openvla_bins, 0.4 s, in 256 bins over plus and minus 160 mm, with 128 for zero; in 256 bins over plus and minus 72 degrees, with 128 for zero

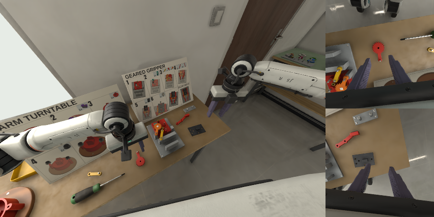R 268 29 556, 0 66 75, 100 -2 2, 51. L -120 191 480, 0 66 75, -89 34 -29, 50. Base. Head -10 49. Camera 568, 0 -66 -75

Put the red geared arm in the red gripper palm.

128 128 128 128 128 128 102 126 134 146 128 128 128 64 128 128 128 128 128
